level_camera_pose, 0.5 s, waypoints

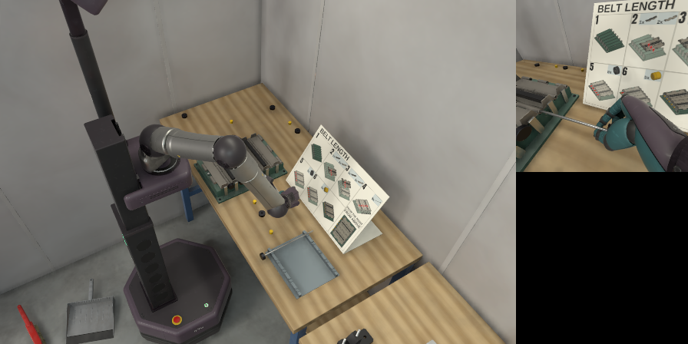R 103 1432 1123, -31 80 52, 86 0 52, 0, tips 16 39 124, 17 54 126, 6 44 66, -10 42 59, -22 40 54. Base. Camera 1488, 0 75 66, 100 -1 0
R526858531469580552586500552000t500500500i500500500m500500500r500500500l500500500 B500500500

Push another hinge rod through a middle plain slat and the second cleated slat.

R515858548473585545585500552001t501506498i501495498r500499501 B500501500
